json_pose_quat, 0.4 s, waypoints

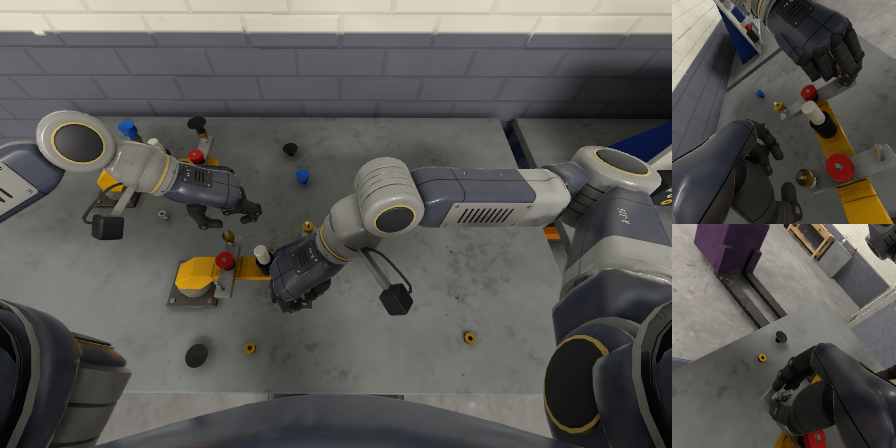R 228 53 129, -2 3 -100, -34 94 4, 12, tips 15 33 125, 24 61 126, 6 58 125, -10 43 56, -22 42 51. L 355 184 148, 1 -1 -100, -18 98 -1, 17, tips 17 -24 107, 18 -69 108, 6 -43 68, -10 -42 59, -22 -41 53. Base. Head 0 60. Camera 98 1 595, 50 0 -87, 0 -100 0
{"right": {"position": [0.228, 0.053, 0.129], "rotation": [0.005, 0.172, -0.985, -0.018], "gripper": 0.012, "thumb": [0.015, 0.033, 0.125], "index": [0.024, 0.061, 0.126], "middle": [0.006, 0.058, 0.125], "ring": [-0.010, 0.043, 0.056], "little": [-0.022, 0.042, 0.051]}, "left": {"position": [0.355, 0.184, 0.148], "rotation": [0.002, -0.092, 0.996, -0.007], "gripper": 0.017, "thumb": [0.017, -0.024, 0.107], "index": [0.018, -0.069, 0.108], "middle": [0.006, -0.043, 0.068], "ring": [-0.010, -0.042, 0.059], "little": [-0.022, -0.041, 0.053]}, "base": [0.000, 0.000, 0.000], "head": [0.000, 1.048]}

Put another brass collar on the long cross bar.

{"right": {"position": [0.226, 0.058, 0.170], "rotation": [0.005, 0.134, -0.991, -0.019], "gripper": 0.025, "thumb": [0.015, 0.027, 0.125], "index": [0.024, 0.066, 0.126], "middle": [0.006, 0.067, 0.125], "ring": [-0.010, 0.041, 0.062], "little": [-0.022, 0.040, 0.056]}, "left": {"position": [0.434, 0.146, 0.126], "rotation": [0.003, -0.121, 0.993, -0.007], "thumb": [0.017, -0.025, 0.107], "index": [0.017, -0.069, 0.107], "middle": [0.006, -0.043, 0.073], "ring": [-0.010, -0.041, 0.064], "little": [-0.022, -0.040, 0.058]}}
